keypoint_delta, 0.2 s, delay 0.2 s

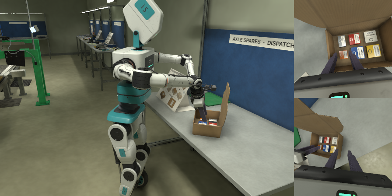R 337 528 1156, 36 88 30, -24 40 -88, 40. L 406 634 1427, 36 93 -6, -27 5 -96, 49. Base. Camera 700, 0 34 94, 100 0 0

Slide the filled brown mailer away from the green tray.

R537523578496530442494499434 L518443520499499501496502491 B500500500
